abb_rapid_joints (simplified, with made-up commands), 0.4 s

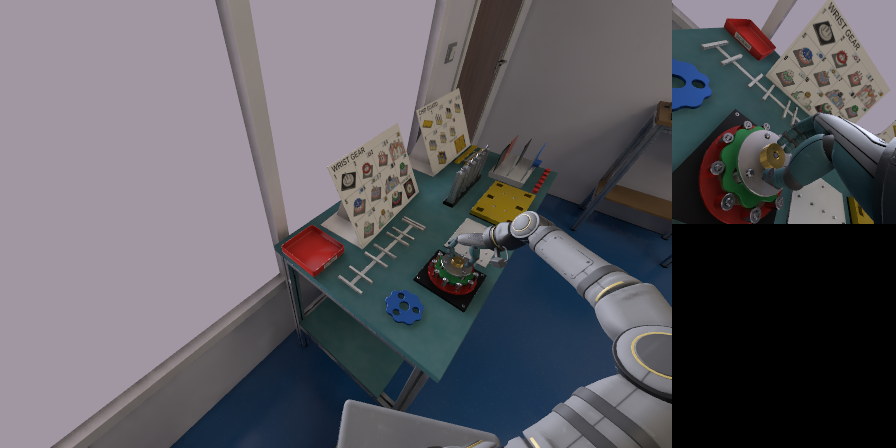R joints 60 61 68 81 -29 50 -52, 568 -72 893, -1 -2 -100, 65 76 -2, 35, tips 13 16 104, 18 65 106, 3 64 106. Torso joints 505. Base. Camera 21 174 1483, 72 15 -68, 20 -98 0
MoveAbsJ [59.7,61.1,67.7,80.6,-28.6,49.7,-52.1], v10, fine, tool0;
g_MoveTo 35.4;
Set_thumb [13.3,16.2,104.5];
Set_index [18.1,64.8,105.7];
Set_middle [3.3,63.6,105.5];
Set_torso [505.2];
Set_base [0.0,0.0,0.0];

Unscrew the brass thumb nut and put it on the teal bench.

MoveAbsJ [29.6,27.5,23.4,103.7,-31.9,16.0,24.3], v500, fine, tool0;
g_MoveTo 36.1;
Set_thumb [13.3,15.4,104.5];
Set_index [18.2,64.4,104.8];
Set_middle [3.3,63.8,105.5];
Set_base [-0.1,0.0,0.0];
